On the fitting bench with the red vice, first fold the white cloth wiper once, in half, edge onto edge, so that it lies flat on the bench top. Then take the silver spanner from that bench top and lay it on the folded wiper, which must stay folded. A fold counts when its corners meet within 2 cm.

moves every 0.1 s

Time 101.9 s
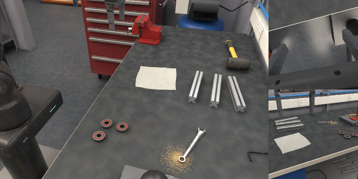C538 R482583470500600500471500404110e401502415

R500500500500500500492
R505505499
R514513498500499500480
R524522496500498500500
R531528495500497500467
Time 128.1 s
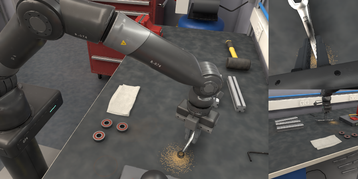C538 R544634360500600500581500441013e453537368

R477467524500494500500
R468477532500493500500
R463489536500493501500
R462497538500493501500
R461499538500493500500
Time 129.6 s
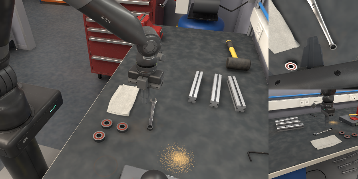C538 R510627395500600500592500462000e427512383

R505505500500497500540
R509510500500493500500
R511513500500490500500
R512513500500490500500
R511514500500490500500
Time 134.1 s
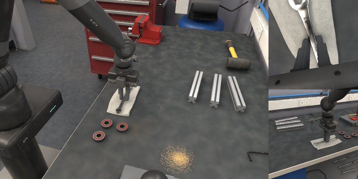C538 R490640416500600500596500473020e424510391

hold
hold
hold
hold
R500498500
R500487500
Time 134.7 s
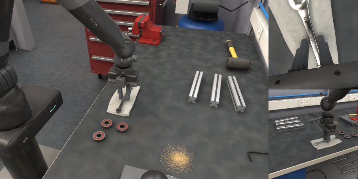C538 R490640416500600500596500473021e424510391

R500473500500500500522
R500460500
R500453500500501500539
R501451500
R500454500
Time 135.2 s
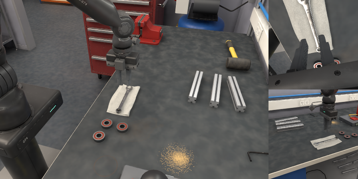C538 R490619416501600500596499472029e410504393

R500464500
R500476500
R500488500
hold
hold
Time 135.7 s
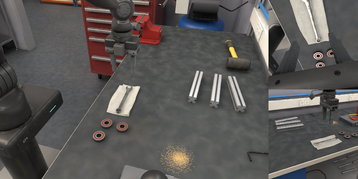C538 R490608416500600500596500472060e404502395

hold
hold
hold
hold
hold
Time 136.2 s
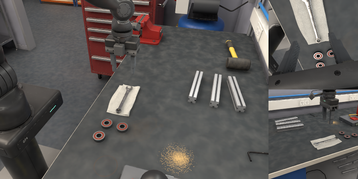C538 R490608416500600500596500472060e404502395

hold
hold
hold
hold
hold
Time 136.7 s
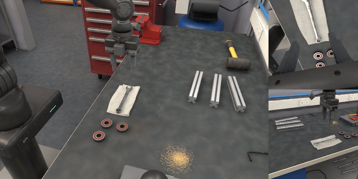C538 R490608416500600500596500472060e404502395

done
